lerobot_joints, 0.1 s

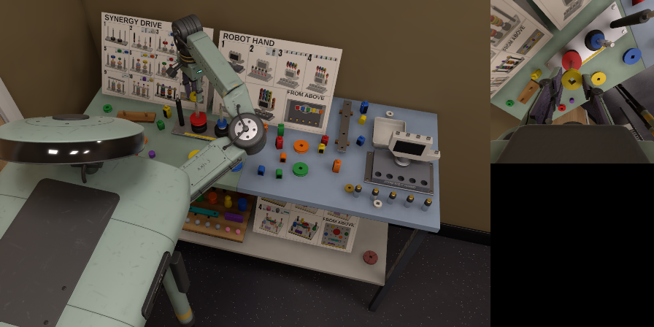R joints 49 107 -72 93 -71 106 -92, 721 4 181, 0 0 -100, -62 -78 0, 34. Torso joints 577. Base. Camera -271 -419 1175, 60 15 -79, 25 -97 0
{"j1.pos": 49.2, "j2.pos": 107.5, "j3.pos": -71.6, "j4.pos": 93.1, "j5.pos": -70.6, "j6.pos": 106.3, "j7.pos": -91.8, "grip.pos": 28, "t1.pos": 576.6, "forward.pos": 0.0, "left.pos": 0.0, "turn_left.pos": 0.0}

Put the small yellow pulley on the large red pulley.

{"j1.pos": 49.2, "j2.pos": 106.8, "j3.pos": -72.3, "j4.pos": 93.7, "j5.pos": -71.2, "j6.pos": 105.6, "j7.pos": -91.2, "grip.pos": 0, "t1.pos": 576.6, "forward.pos": -0.1, "left.pos": 0.1, "turn_left.pos": 0.0}
